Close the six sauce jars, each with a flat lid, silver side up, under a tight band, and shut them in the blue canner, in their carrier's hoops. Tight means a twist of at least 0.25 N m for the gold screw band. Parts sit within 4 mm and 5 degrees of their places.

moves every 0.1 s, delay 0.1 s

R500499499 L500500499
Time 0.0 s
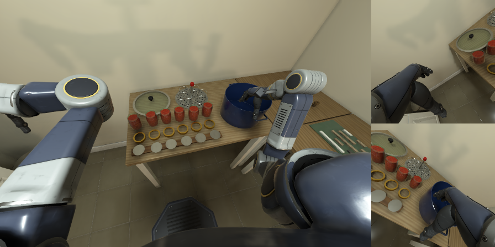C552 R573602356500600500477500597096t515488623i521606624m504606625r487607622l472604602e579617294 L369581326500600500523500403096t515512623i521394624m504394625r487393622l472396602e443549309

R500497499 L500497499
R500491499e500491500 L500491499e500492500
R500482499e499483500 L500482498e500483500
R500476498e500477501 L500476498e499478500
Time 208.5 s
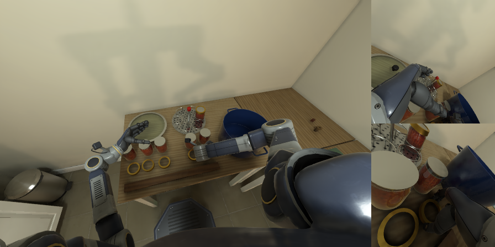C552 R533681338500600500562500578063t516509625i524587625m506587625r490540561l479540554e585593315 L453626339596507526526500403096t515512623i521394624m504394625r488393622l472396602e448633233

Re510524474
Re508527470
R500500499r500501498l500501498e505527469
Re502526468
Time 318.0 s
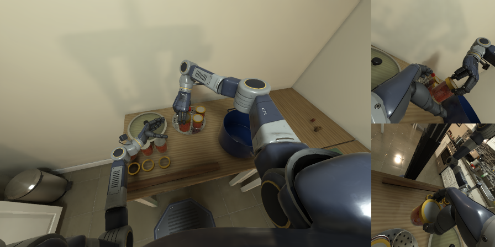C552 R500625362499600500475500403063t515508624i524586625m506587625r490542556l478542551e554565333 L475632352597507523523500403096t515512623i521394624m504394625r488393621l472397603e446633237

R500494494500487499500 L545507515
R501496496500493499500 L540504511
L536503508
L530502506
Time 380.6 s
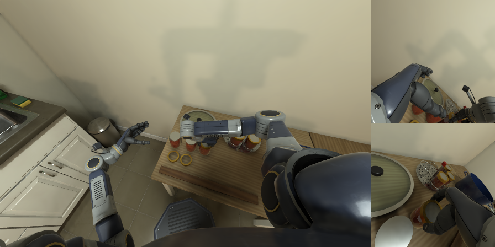C552 R530656341503600502595497531063t515507625i524584625m506586625r490543556l478542551e576589321 L453626339596507526526500404096t515512623i521394624m504394626r488393622l473397603e448633233

R500498499500481500500e508486503
R500498500500470500500
R501498499500462500500e518474501
R501498499500461500500
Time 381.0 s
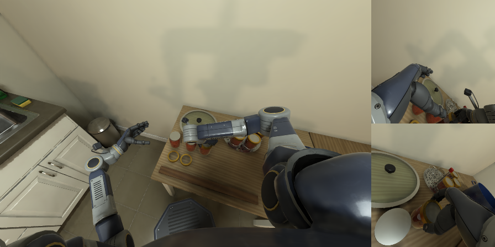C552 R530657342502600502579497561062t515507625i524584625m506586625r490543556l478542551e582581322 L453626339596507526526500404096t515512623i521394624m504394626r488393622l473397603e448633233

R500498499500466500500e517472499
R500498498500476500500
R500498498
R500498499500498501500
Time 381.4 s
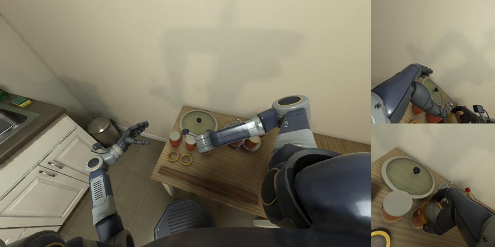C552 R530657342501600503546497589062t514507625i524584625m506586625r490543556l478542551e587573322 L453626339596507526526500404096t515512623i521394624m504394626r488393622l473397603e448633233

R499498499
hold
hold
hold
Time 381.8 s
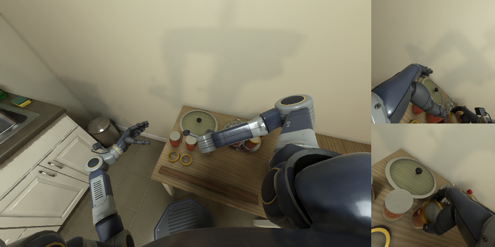C552 R530657341500600503544497590062t514507625i524584625m506586625r490543556l478542551e588572321 L453626339596507526526500404096t515512623i521394624m504394626r488393622l473397603e448633233

hold
Re505510494
Re511526485
Re514536477
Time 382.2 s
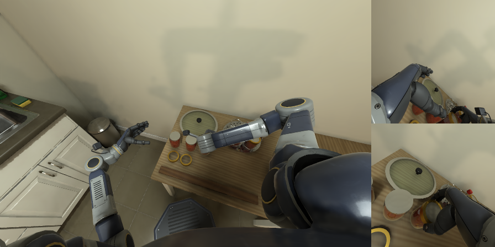C552 R530657341500600503545497589062t514507625i524584625m506586625r490543556l478542551e589574320 L453626339596507526526500404096t515512623i521394624m504394626r488393622l473397603e448633233

Re516547468
Re510543468
Re505538469
Re501538468
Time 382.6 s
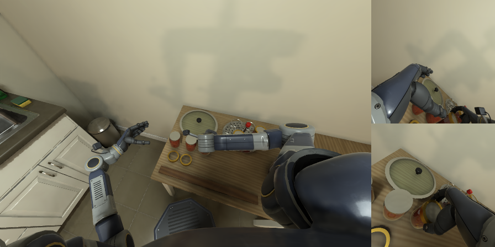C552 R530656341500600503545497589062t514507625i524584625m506586625r490543556l478542551e594591309 L453626339596507526526500404096t515512623i521394624m504394626r488393622l473397603e448633233

Re497537467
Rt503537493m501482497e493535466
Re489533466
Re486531466
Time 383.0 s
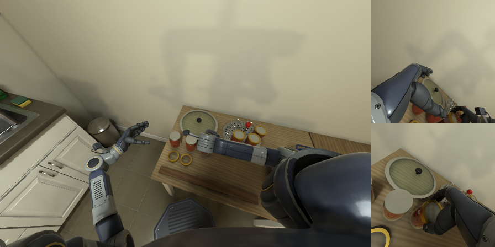C552 R530657342500600503545497589063t515507625i524584625m506586625r490543556l478542551e594607294 L453626339596507526526500404096t515512623i521394624m504394626r488393622l473397603e448633233

Re482529466
Re479527466
Re475525466
Re472523467
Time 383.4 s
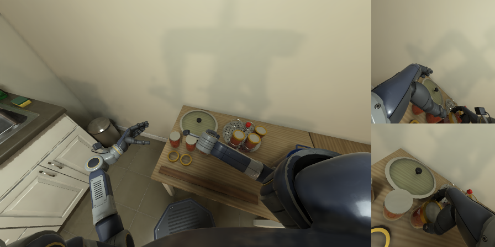C552 R530657342500600503545497589063t515507625i524584625m507586625r490543556l478542551e586620278 L453626339596507526526500404096t515512623i521394624m504394626r488393622l473397603e448633233

Re470519468
Re469516470
R500499499e469513473
Re473509479
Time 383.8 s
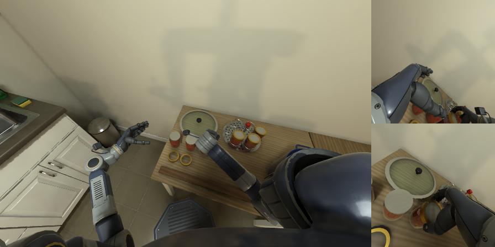C552 R530657342500600503545497589063t515507625i524584625m507586625r490543556l478542551e570630261 L453626339596507526526500404096t515512623i521394624m504394626r488393622l473397603e448633233

R499498499
hold
hold
hold
hold
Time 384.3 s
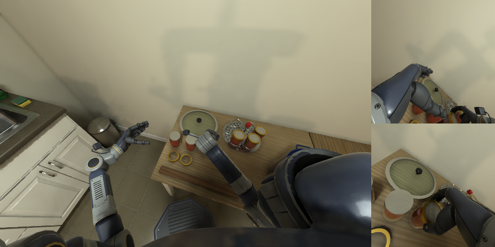C552 R530657342500600503545497589063t515507625i524584625m507586625r490543556l478542551e567631259 L453626339596507526526500404096t515512623i521394624m504394626r488393622l473397603e448633233

Rt504537493m500482497
hold
hold
hold
hold
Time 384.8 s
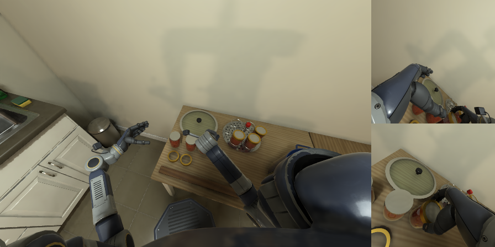C552 R530657342500600503545497589063t516507625i524584625m506586625r490543556l478542551e567631259 L453626339596507526526500404096t515512623i521394624m504394626r488393622l473397603e448633233

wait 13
Rt501537493
hold
hold
hold
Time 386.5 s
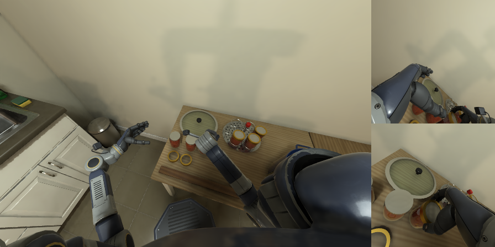C552 R530657342500600503545497589063t515507625i524584625m506586625r490543556l478542551e567631259 L453626339596507526526500404096t515512623i521394624m504394626r488393622l473397603e448633233

hold
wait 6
R501492498
R501485498500499500500
R500478499500490500500e497501499
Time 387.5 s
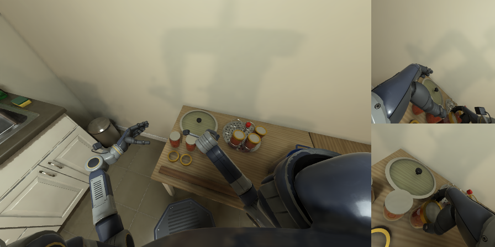C552 R530655342500600503544497590063t515507625i524584625m506586626r490543556l478542551e565631259 L453626339596507526526500404096t515512623i521394624m504394626r488393622l473397603e448633233

R500474499500480500500e511497502
R501472499500467500500e532491505
R501472498500455500500e546484509
R501472499500451500500t503537493m500482496
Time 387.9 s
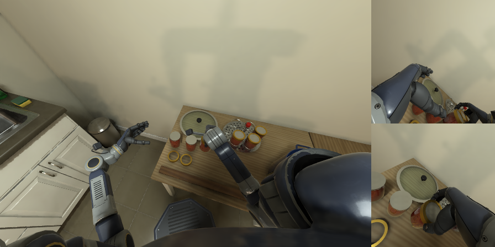C552 R530646342500600502516498599063t515507625i524584625m506586626r490543556l478542551e572629260 L453627339596507526526500404096t515512623i521394624m504394626r488393622l473397603e448633233

R499472500500451500500e542477521
R497473502500451500500e538473529
R497473505499452500500
R495474509499451501500 L502500500
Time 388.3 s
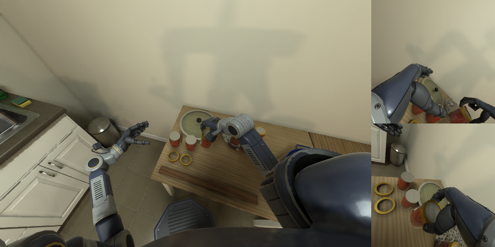C552 R530635342500600501444499583062t515507625i524584625m506586625r490543556l478542551e591619269 L453627339596507526526500404096t515512623i521394624m504394626r488393622l473397603e448633233

R493474512500448501500 L508501503
R490478516500447501500 L516504507
R486483520500447500500 L524506512500501500500
R484489522500448500500 L533508517
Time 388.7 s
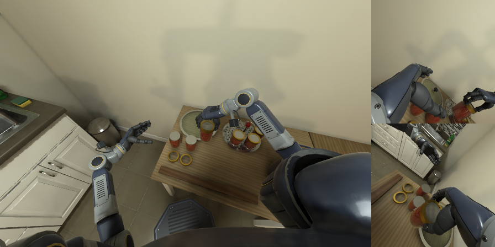C552 R527625348499600500402500520062t515507625i524584625m506586625r490543556l478542551e599603292 L456628341596507526526500403096t515512623i521394624m504394626r488393622l473397603e447633233

R484493522500449500500 L542510521
R485497519500452501500e461468550 L547511522500501500500
R487500516501458501500e460471540 L550511523
R490501514502466500500e462477530 L551510522501501500500
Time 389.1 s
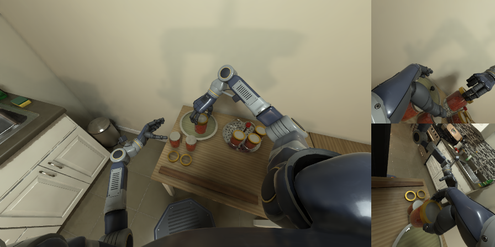C552 R521622357499600499416499445062t515507625i524584625m506586625r490543556l478542551e586588316 L474632350597507524524499403096t515512623i521394624m504394626r488393621l473397603e446633235

R492500511501472499500e466479522 L551510520
R495499507501480499500 L550508517500500500500
R496499505501487500500 L548506514
R498499502501493500500 L544504511
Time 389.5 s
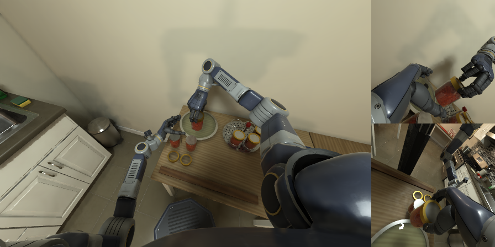C553 R517623363500600499447499415062t515507625i524584625m506586625r490543556l478542551e572579326 L497637359597506522523500403096t515512623i521394624m504394626r488393622l473397603e446632245

L538503509
L530501506
L524500503
R499498498500500500500 L516500502
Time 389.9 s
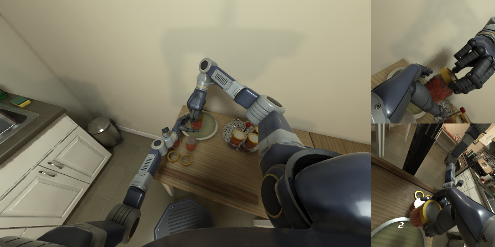C553 R517623364500600500453500412062t515507625i524584625m506586625r490543556l478542551e569578328 L514638364597507523523500403096t515512623i521394624m504394626r488393622l473397603e448631252

L509500501
L505499500
L502499500
hold
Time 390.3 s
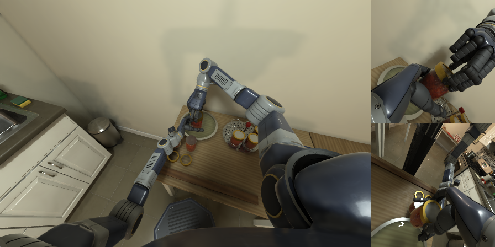C553 R517623364500600500453500412062t515507625i524584625m506586625r490543556l478542551e569578328 L520639365597507523523500403096t515512623i521394624m504394626r488393622l473397603e450630254

hold
L500499498
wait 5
L499498498
hold
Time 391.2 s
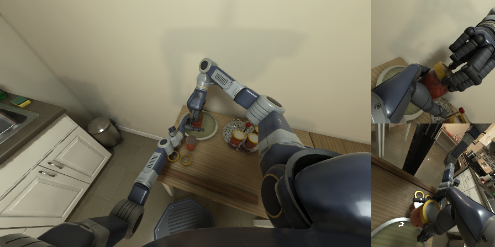C553 R517623364500600500453500412062t515507625i524584625m506586625r490543556l478542551e569578328 L520639365597507523523500403096t515512623i521394624m504394626r488393622l473397603e450630255

hold
hold
R499498498
hold
hold
R499497498
hold
hold
R499498498
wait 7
L500499498t500496502i500502501m500501500r500502500l500502501
L501498498t500489502i500505501m500505500r500505500l500504502
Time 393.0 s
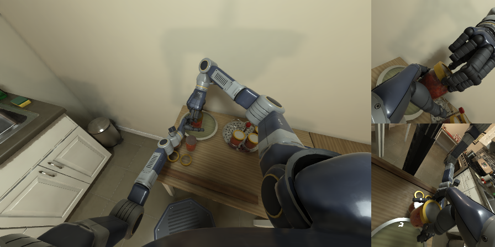C553 R516623364500600500453500412062t515507625i524584625m506586625r490543556l478542551e569578328 L520639365597507523523500403096t515512623i521394624m504394626r488393622l473397603e450630255

L501498498r500505500l500504502
Li500506501m500504500r500505500l499505502
Lt500496500i500505500m500504500r500505500l499505502
Lt500496500i500505500m500504500r500505500l499505502
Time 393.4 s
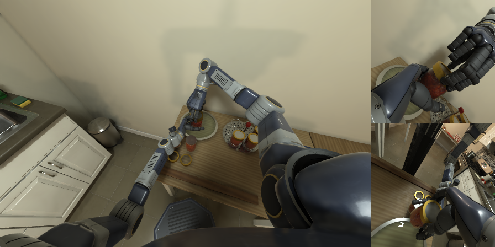C553 R516623363500600500453500412062t515507625i524584625m506586625r490543556l478542551e569578328 L521638365597507523523500403086t515501625i521401626m504399626r488400622l473406607e450630255

Lt500496500i500504500m500504500r500505500l500499500
Lt500496500i500504500m500504500r500505500
Lt500496500i500504500m500505500r500505500l500497499
Lt500496500i500504500m500505500r500505500
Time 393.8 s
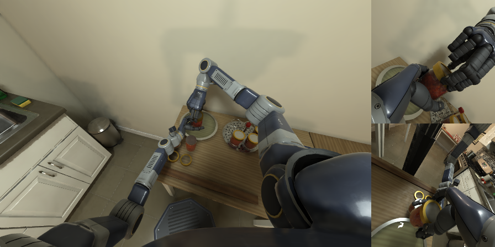C553 R516623363500600500453500412062t515507625i524584625m506586625r490543556l478542551e569578328 L520638365597507523523500403076t515497625i521407626m504405626r488406621l473408608e450630255

Lt500496500i500504500m500505500r500505500
Lt500496500i500504500m500505500r500505500
Li500504500m500505500r500505500
Lt500497500i500504500m500505500r500505500
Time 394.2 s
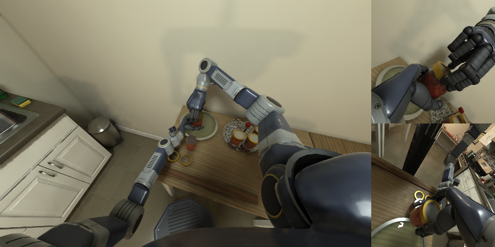C553 R516623364500600500453500412062t515507625i524584625m506586625r490543556l478542551e569578328 L521638365597507523523500403064t515491625i521413626m504412626r488413621l473407608e450630255

Lt500497500i500504500m500505500r500505500
Lt500497500i500504500m500505500r500499500
Lt500497500i500505500m500505500r500499500
R499498498500502500500 Lt500502500i501500500m500505500
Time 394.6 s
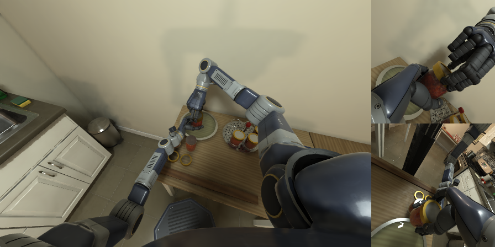C553 R516623363500600500453500412062t515507625i524584625m506586625r490543556l478542551e569578328 L521638365597507523523500403057t515489625i521417625m504417626r488414622l473407608e450630255

R499498498500513500500 Lt500501500m500501500
R499498498501526500500 Lt500494500i500503500r500501500
R499498498501539500500e531517482 Lt501488499i499506500m500502499l500501500
R499498497500549500500 Lt501485499i499508500m500504499r500502500
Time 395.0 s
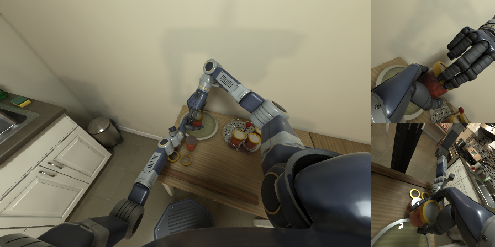C553 R516623363500600500430500428062t515507625i524584625m506586625r490543556l478542551e574582325 L521638365597507523523500403055t515488625i521417626m504418626r488414622l473407608e451630255

R499498497500553500500 Lt501488499l500503501
R498498498500553500500e531521468 L499499499t501487499i500509499m500506499r500502500l500504501
R497498498500553500500 Li500509499
R497498499501553500500 Lr500502500
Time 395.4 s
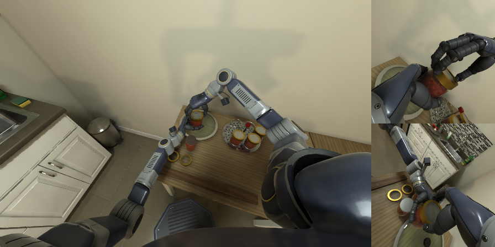C552 R515624363500600500400500499062t514507625i524584625m506586625r490543556l478542551e588592313 L521639365597507523523500403052t515486624i521419625m504420625r488416622l473411609e450630255

R497498499501552500500
R497498500500551500500
R497499500500551500500e496507498 L498499499t499487498r500502500
R498499500500551500500 Li500507500m500504499l500502500
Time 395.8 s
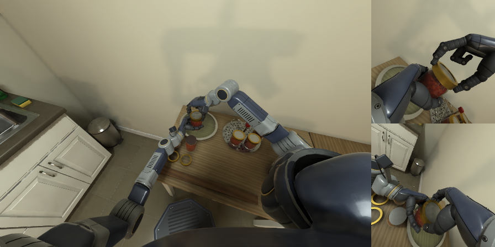C552 R515624364500600499429500570062t514507625i524584625m506586625r490543556l478542551e593598303 L521639365597507523523500403051t516486624i521420625m504420625r488416622l473412609e450630255

R498498500500551499500t505537493m499481496
R498498500500552499500
R498498500500553499500e461501526
R499499500500553499500 Lt498487499r500502500l500502500
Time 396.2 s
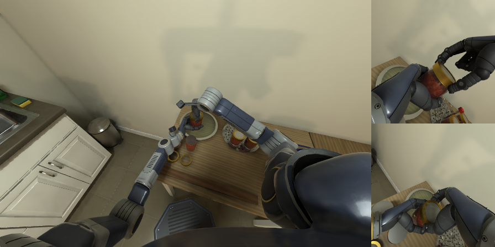C552 R514624365499600500499500600062t515507625i524584625m505586625r490543556l478542551e584602308 L520639365597507523523499403050t516486624i521420625m504421625r488418622l473414609e450630255

R499498500500546499500e459496523
R499498499499536499500e468492519
R498498498499530499500e485466528
R498498498499531499500e494437537
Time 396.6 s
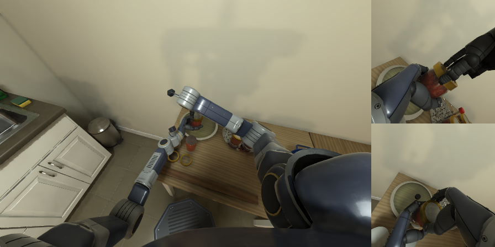C552 R515624365499600501559500581062t516508625i523584625m505586625r490543556l478542551e569601317 L520639365597507523523499403049t514485624i521420625m504422625r488419622l472415609e451630255

R500498499499538500500e487423536 Lr500502500l500502501
R501498500499544500500t502537493i499482498e476430527
R501497500499549500500e470444517
R501497499499551500500e468458510 Lt502488499l502501500
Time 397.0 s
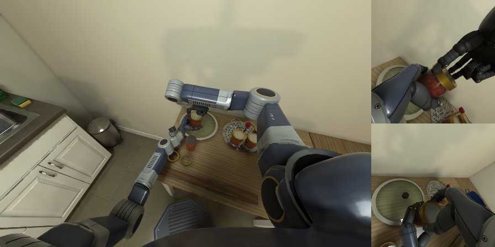C552 R515624365500600500594500534062t515507625i524584625m505586625r490543556l478542551e564572331 L520639365597507523523500403049t513485624i521420625m504422625r488420622l471415609e450630255

R501497498500547500500e473471505
R501498498500539501500e480482503
R500498499500523501500
R499498499500508500500
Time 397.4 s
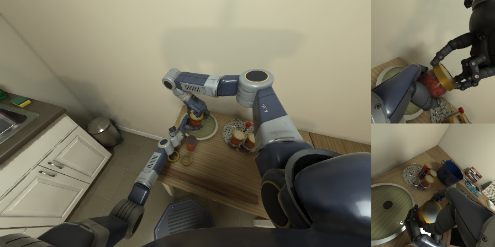C553 R516624365500600500596500471062t515508625i524584625m505586625r490543556l478542551e553559333 L521639365597507523523500403049t514485624i521420625m504422625r488420622l472414609e451630255

hold
hold
R500500498500500501500t502521498i499490499m500489498
Rt500502500i500499500m500499500
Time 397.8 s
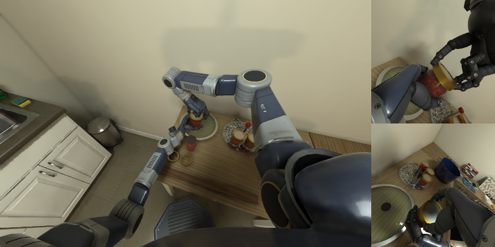C553 R516624365501600500595499468062t514508625i524584625m506586625r490543556l478542551e552559333 L520639365597507523523500403049t514485624i522420625m504422625r488420622l472414609e451630255

R499499499t500499500i500501500m500501500 Lt503489499m500501500l501501500
Rt500497500i500502500m500502500
Rt500497500i500503500m500503500
R500499498t500493500i500506500m500506500r500499502l500499501
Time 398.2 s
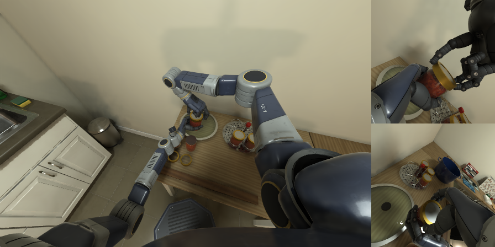C553 R516624365500600500595500467068t514505625i525587625m506589625r490543556l478542551e552559333 L521639365597506523523500403049t514485624i521420625m504422625r488420622l472415609e451630255

Rt501489500i499512500m500513500r500497503l500498504e498497501
Rt501492500i499510500m500510500r500499503l501497504
Rt501497500i499505500m500503500r500499506l501499505
hold
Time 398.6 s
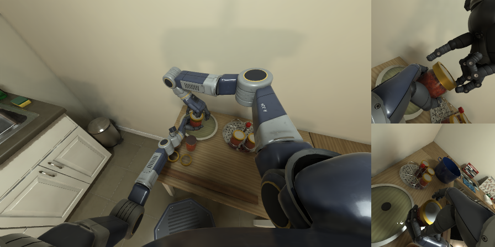C553 R516624365500600500595500467090t515494625i524599625m506601625r490541559l478539555e552558333 L521639365597506523523500403049t514485624i521420625m504422625r488420622l472415609e451630255

R500499498500498500500i500499500r500500504l501500503
R500499498500493500500r500500502e498491500
R499499498500485500500r500500502l500500502e499480499
R499499498500476500500e498471498
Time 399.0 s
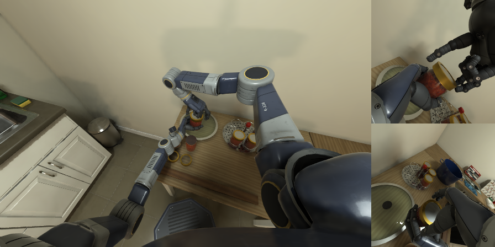C553 R516624365500600500597500475088t515495625i524598625m506599625r490541564l479539558e552556333 L521639365597507523523500403049t514485624i521420625m504422625r488420622l472415609e451630255

R500499498500468500500l500500501e503468496
R500499498500459500500
R500499498500452500500
R500499498500449500500
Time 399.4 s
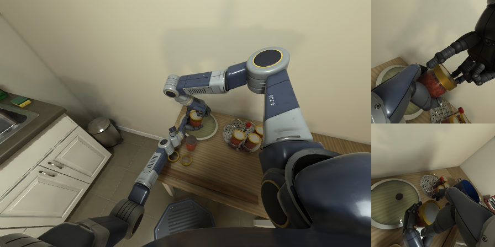C552 R516624365500600500595500530088t515495625i524598625m506599625r490541565l478539559e555544332 L521639365597506523523500403049t514485624i521420625m504422625r488420622l472415609e451630255

R500499499501449500500e531486491
R499499499501448500500e536483487
R499499498500448500500 Lt504489499r499502499l502501500
R499499497500448500500e551500481
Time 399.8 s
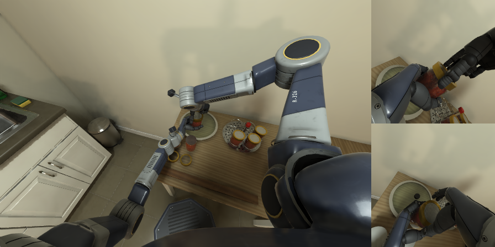C552 R515624365501600500536500593088t515495625i524598625m506599625r490541565l478539559e573536326 L521639365597506523523500403049t515485624i521420625m504422625r487420622l472415609e451630255

R499499497500450501500e554516479
R500499499500457501500m501499500e548520479
R500499500500462501500e537520481
R499499499500465501500e526514484
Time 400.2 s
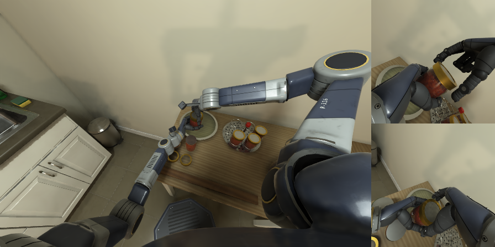C552 R515624364501600499476501597088t515495625i524598625m506598625r490541565l478539559e589540319 L520639365597507523523500403049t515485624i521420625m504422625r487420621l472415609e450630255

R499499499500470501500 Lt501489499
R499498500500473501500
R499498500501473500500
R500499499501473500500
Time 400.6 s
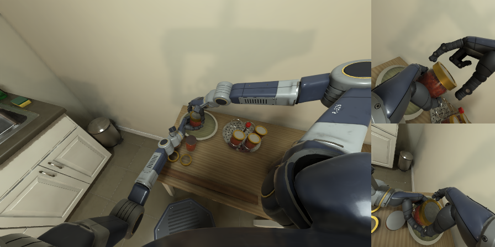C552 R515624365500600499435501576087t515495625i524598625m507598625r490541565l478539559e597543313 L520639365597506523523500403049t515485624i521420625m504422625r487420621l472415609e450630255

R500499499500473500500e512536496
R500499499500473500500e511549496
R500500498500472500500e503548499
R499499498501466500500e492550504
